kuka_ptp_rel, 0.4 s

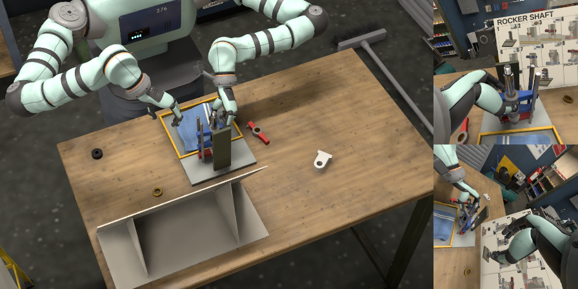R joints 87 58 -39 105 120 -100 48, 499 -102 274, -1 0 -100, 65 76 -1, 40, tips 13 13 104, 18 65 106, 4 66 105. L joints 77 57 -65 134 64 -92 154, 471 48 131, 18 -57 -80, -95 -30 0, 12, tips 12 -23 104, 12 -58 105, 6 -38 53. Torso joints 221. Base. Camera 1533 -394 1549, -56 24 -79, 40 92 -1

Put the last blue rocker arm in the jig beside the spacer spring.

R: PTP_REL {A1 0.04, A2 -0.12, A3 -0.06, A4 -0.15, A5 -0.04, A6 -0.03, A7 -0.04}
R: GRIP(40.7)
L: PTP_REL {A1 -0.05, A2 0.06, A3 0.01, A4 -0.08, A5 -0.05, A6 0.18, A7 -0.14}
L: GRIP(19.4)
L: SET_thumb({thumb_x -0.8, thumb_y 14.9, thumb_z 2.9})
L: SET_index({index_x -2.7, index_y -19.5, index_z 3.0})
